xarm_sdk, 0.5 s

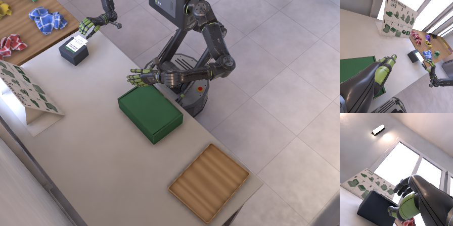R 459 -283 862, 94 12 -33, 32 4 95, 36, tips 15 21 125, 21 72 125, 4 73 125, -12 73 122, -27 75 109. L 441 216 1020, -52 -75 -41, -84 36 40, 29, tips 55 -104 75, 27 -143 97, 5 -153 102, -17 -144 97, -40 -123 85. Base. Camera 1150 1093 2506, -36 -35 -87, -72 70 1
right.set_servo_cartesian([459.0, -283.0, 861.6, 109.0, 0.2, 97.3])
right.set_gripper_position(322)
right.move_thumb(15.3, 21.2, 124.6)
right.move_index(20.7, 72.3, 125.2)
right.move_middle(4.1, 72.9, 125.2)
right.move_ring(-12.2, 73.3, 121.6)
right.move_little(-27.5, 75.1, 108.9)
left.set_servo_cartesian([441.3, 216.4, 1019.9, 135.4, -55.0, -74.1])
left.set_gripper_position(261)
left.move_thumb(55.4, -103.8, 74.8)
left.move_index(26.5, -143.3, 97.1)
left.move_middle(4.6, -153.2, 101.7)
left.move_ring(-17.5, -144.4, 97.2)
left.move_little(-39.7, -123.3, 84.6)
base.move(0.0, 0.0, 0.0)

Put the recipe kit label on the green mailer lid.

right.set_servo_cartesian([486.2, -278.2, 856.3, 109.0, 0.2, 97.3])
right.set_gripper_position(289)
right.move_thumb(15.4, 24.8, 124.1)
right.move_index(21.2, 71.2, 125.2)
right.move_middle(4.1, 71.3, 125.2)
right.move_ring(-12.2, 70.2, 121.6)
right.move_little(-27.5, 72.6, 108.9)
left.set_servo_cartesian([441.5, 216.4, 1019.8, 135.4, -55.0, -74.1])
left.set_gripper_position(258)
left.move_thumb(55.5, -104.2, 75.0)
left.move_index(26.4, -142.7, 96.7)
left.move_middle(4.6, -153.1, 101.9)
left.move_ring(-17.4, -144.4, 97.2)
left.move_little(-39.6, -122.7, 85.2)
base.move(-0.1, 0.2, 0.0)
